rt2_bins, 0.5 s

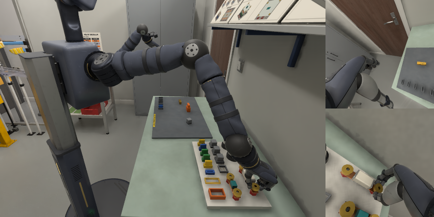R 264 -784 58, 0 -1 -100, 68 -73 1, 19, tips 15 30 125, 24 63 125, 6 65 125, -10 43 56, -22 42 51. L 615 70 340, 0 0 -100, -100 0 0, 96, tips 15 12 123, 21 -106 124, 4 -106 125, -13 -107 122, -28 -104 102. Base. Camera -259 -824 572, 65 61 -45, 69 -73 0

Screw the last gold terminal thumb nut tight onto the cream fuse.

0 131 122 129 129 129 128 186 127 116 130 129 134 129 128 137 130 128 128 128 128 128 128 128 128 128 128 128 128 0 128 128 128 128 128 128 128 128 128 128 128 128 128 128 128 128 128 128
